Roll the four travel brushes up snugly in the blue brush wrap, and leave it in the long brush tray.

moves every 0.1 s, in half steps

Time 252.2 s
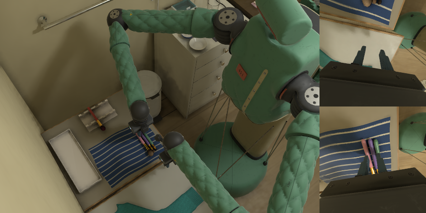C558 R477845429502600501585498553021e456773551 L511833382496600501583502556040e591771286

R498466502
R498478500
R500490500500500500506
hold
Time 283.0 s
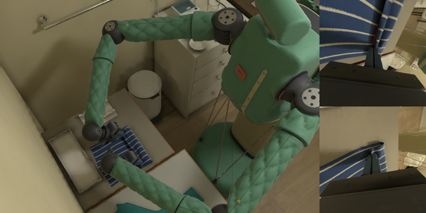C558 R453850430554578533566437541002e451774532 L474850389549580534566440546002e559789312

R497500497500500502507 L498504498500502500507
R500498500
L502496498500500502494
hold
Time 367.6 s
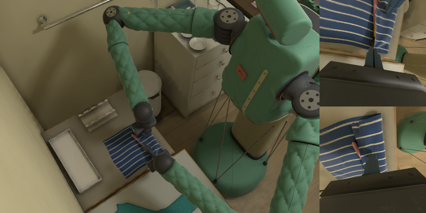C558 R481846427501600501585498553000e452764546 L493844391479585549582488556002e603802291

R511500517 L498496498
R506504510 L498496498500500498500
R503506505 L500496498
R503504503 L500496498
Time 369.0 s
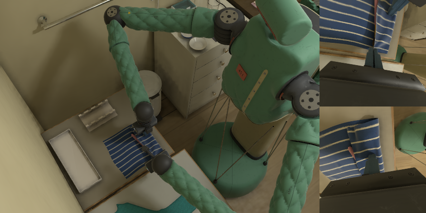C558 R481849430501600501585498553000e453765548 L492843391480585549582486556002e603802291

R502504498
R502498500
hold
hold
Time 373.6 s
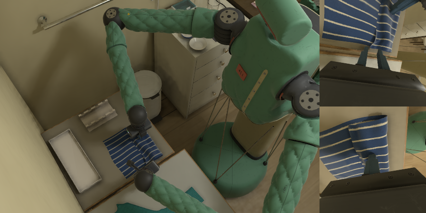C558 R475849425503600501585497553000e452765545 L484847382499579561576461553027e597804295

R501480496503500497500 L517470477490502510500
R500476492503500495508 L523472481484502515500e515470479
R493478484506500491500 L522476486484502515500
R486484472507500489504 L518482492487502511500
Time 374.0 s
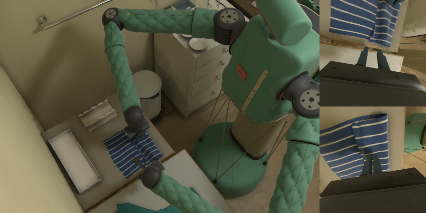C558 R474845423507600504585492552006e451764542 L488841379492584553579473555027e601798290

R479490465509500488500 L511490496492502506504
R477494464509500488500e490500446
R482498471507500489500e492500455
R490502481504500491500 L504496501500500500497
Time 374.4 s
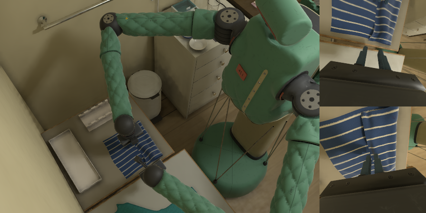C558 R469845416516598510584481552010e450763534 L489840379490586550580477555031e602797289

R496504491503500495500
R495500495503500497500
R498500500
hold
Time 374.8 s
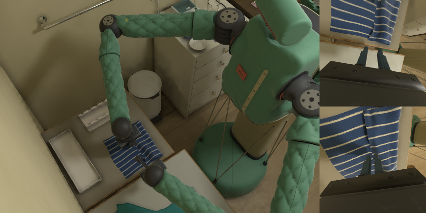C558 R468846415519597512583477551010e449764531 L489840379490586550580477555028e602797289

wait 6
R502498500
hold
hold
hold
R502498500 L502496500
L502492500
Re501498488 L502486500e493492505
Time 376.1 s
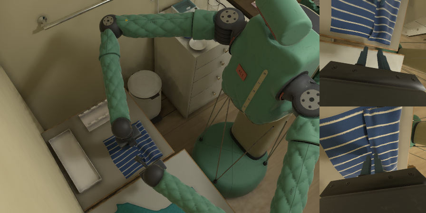C558 R468846415519597512583477551010e449764531 L489839379491586550580477555028e602797289

R502498500e501494488 L502478500e495484505
Re501492486 L502472500e495480505
Re501492486 L502470500e493476505
Re501488486 L502464500e493470505
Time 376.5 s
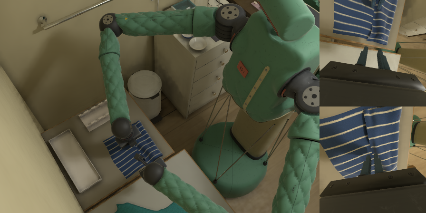C558 R468846415519597512583477551010e450761531 L489833379490586550580477555028e602792289

Re502486484 L502460500e493466505
R502500500e502484484 L502458500e493464505
Re502484484 L502458500e493464505
Re502484484 L502456500e493464505
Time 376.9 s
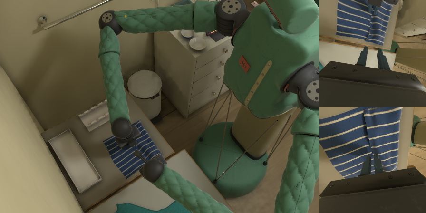C558 R468846415519597512583477551010e450757529 L489824379491586550580477555028e602783289

Re504484484 L502456500e493464505
Re504486484 L502458500e493464505
Re504484484 L502460500e493464505
R502496500e504484484 L502462500e493466505
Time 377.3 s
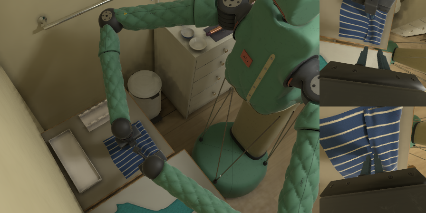C558 R468846415519597512583477551010e451752528 L489816379490586550580477555028e602774289

Re504488484 L504466501e493474505
R502496500e503492486 L504472501e493480505
Re501494486 L502476500e493484505
L502484500e493490505
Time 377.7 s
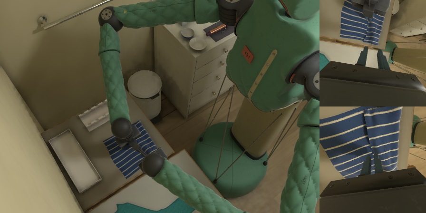C558 R468846415519597512583477551010e451749527 L489811379490586550580477555028e602768289

L502490500e493496505
hold
hold
hold
hold
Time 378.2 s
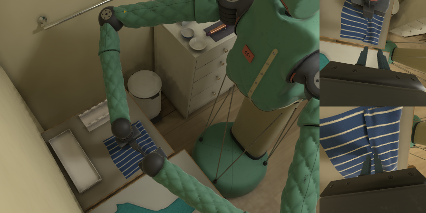C558 R468846415519597512583477551010e451748527 L489810379490586550580477555028e602767289

L507498506495500505500
L514502511490498510505
L519508517482498514500
L522510519477500519500
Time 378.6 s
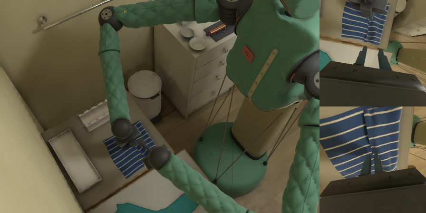C558 R468846415519597512583478551010e451748527 L492811381483589542581489557033e603767289

L524510522474500523500
L524512522474498523500
L521512523475498521500
L523512526474498523500
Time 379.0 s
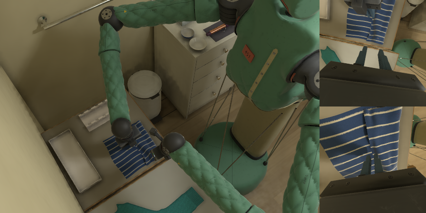C558 R468846415519597512583478551010e451748527 L497813386467591524580514558033e604767289

L521512525474500523500
L519514527475500521500
L518516529475498521500
L516516528474498523504
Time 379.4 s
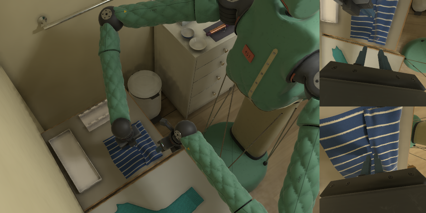C558 R468846415519597512583478551010e451748527 L501816393452588506576538553033e602772292

L516514528476500523500e479524520
L519514527476498523500
L518514531476496523500
L515516532476494523500
